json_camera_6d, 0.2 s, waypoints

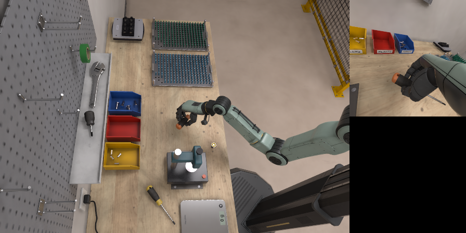R 49 25 1366, -26 61 75, -76 -61 23, 25, tips 20 37 147, 27 81 149, 5 80 149, -16 79 145. Camera 1293, 10 -45 -89
{"arm": {"position": [0.049, 0.025, 1.366], "rotation": [-0.594, 0.514, -0.619, -0.761, -0.607, 0.227], "gripper": 0.025, "thumb": [0.020, 0.037, 0.147], "index": [0.027, 0.081, 0.149], "middle": [0.005, 0.080, 0.149], "ring": [-0.016, 0.079, 0.145]}}

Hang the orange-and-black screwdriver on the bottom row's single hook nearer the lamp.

{"arm": {"position": [0.050, 0.017, 1.351], "rotation": [-0.593, 0.515, -0.618, -0.763, -0.604, 0.229], "gripper": 0.011, "thumb": [0.024, 0.068, 0.135], "index": [0.027, 0.059, 0.142], "middle": [0.005, 0.072, 0.146], "ring": [-0.016, 0.077, 0.144]}}
